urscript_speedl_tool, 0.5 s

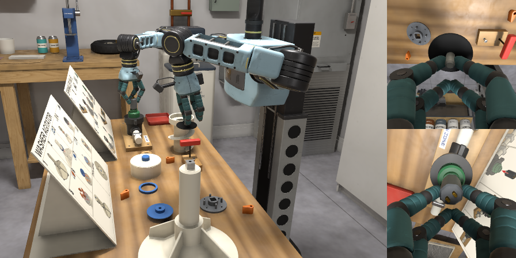R -243 409 1351, 0 100 0, -79 0 -61, 21, tips 18 -19 130, 19 18 130, -19 5 130, -19 -5 130. L 5 338 948, 20 98 6, -27 0 96, 6, tips 19 9 130, 19 -13 130, -19 -7 130, -19 4 130. Base. Camera 568, 1 37 93, 100 -2 0

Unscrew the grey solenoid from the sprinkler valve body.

speedl(in_tool([0.001, 0.008, 0.000, 0.01, -0.01, -0.43]), a=5) # right
rq_move(241) # right
set_thumb([0.000, 0.000, 0.000]) # right
set_index([0.000, 0.000, 0.000]) # right
set_middle([0.000, 0.000, 0.000]) # right
set_ring([0.000, 0.000, 0.000]) # right
speedl(in_tool([0.000, -0.001, 0.000, 0.00, 0.00, 0.00]), a=5) # left
rq_move(255) # left
set_thumb([0.000, 0.000, 0.000]) # left
set_index([0.000, 0.000, 0.000]) # left
set_middle([0.000, 0.000, 0.000]) # left
set_ring([0.000, 0.000, 0.000]) # left
set_base([0.000, 0.000, 0.000])
